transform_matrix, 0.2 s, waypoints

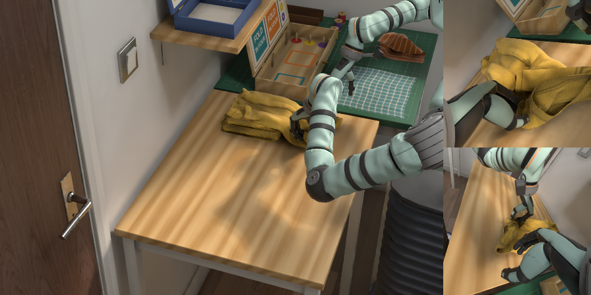R 427 -163 92, -21 -3 -98, 58 80 -15, 40, tips 13 13 105, 18 66 105, 3 66 105. L 479 -4 30, -20 -3 -98, -98 4 20, 11, tips 13 -25 104, 18 -50 106, 3 -49 106. Base. Camera -100 1563 1268, 38 -69 -61, -88 -47 -1
right matrix: -0.788 0.580 -0.205 0.427 0.597 0.801 -0.030 -0.163 0.147 -0.146 -0.978 0.092; gripper: 0.040; thumb: 0.013 0.013 0.105; index: 0.018 0.066 0.105; middle: 0.003 0.066 0.105
left matrix: -0.036 -0.978 -0.203 0.479 -0.999 0.043 -0.026 -0.004 0.034 0.202 -0.979 0.030; gripper: 0.011; thumb: 0.013 -0.025 0.104; index: 0.018 -0.050 0.106; middle: 0.003 -0.049 0.106
base: 0.000 0.000 0.000

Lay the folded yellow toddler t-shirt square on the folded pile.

right matrix: -0.788 0.580 -0.205 0.428 0.597 0.801 -0.030 -0.163 0.147 -0.146 -0.978 0.092
left matrix: -0.036 -0.978 -0.203 0.477 -0.999 0.043 -0.026 -0.004 0.035 0.202 -0.979 0.029; gripper: 0.003; thumb: 0.013 -0.029 0.104; index: 0.018 -0.044 0.105; middle: 0.003 -0.043 0.105
